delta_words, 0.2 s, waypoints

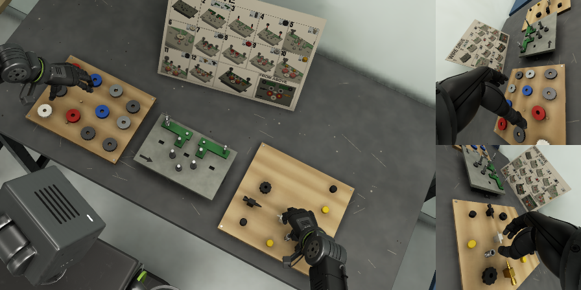R 285 1306 282, -1 100 2, -24 -2 97, 24, tips 13 21 105, 20 58 105, 5 58 105, -8 33 56, -18 33 50. L -281 1252 613, 0 100 0, -95 0 -30, 81, tips 13 10 103, 18 -89 104, 3 -90 105, -11 -90 102, -24 -88 86. Base. Camera 1396, 7 93 36, 100 -8 0

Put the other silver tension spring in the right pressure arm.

R right 8 down 24 near 8 tipaway 0 close 1t500500500m500500500l500500500 L left 1 away 1t500500500i500500500m500500500l500500500 B500500500
